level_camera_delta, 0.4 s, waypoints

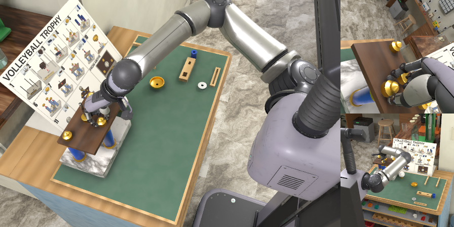R -202 687 446, 0 100 0, -100 0 -4, 5, tips 2 27 105, 24 52 106, 6 36 59, -8 35 53. Base. Camera 866, 0 83 56, 100 1 0

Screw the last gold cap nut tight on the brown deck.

R500500500500500500508t500494499i499506500m500500500r500500500 B500500500
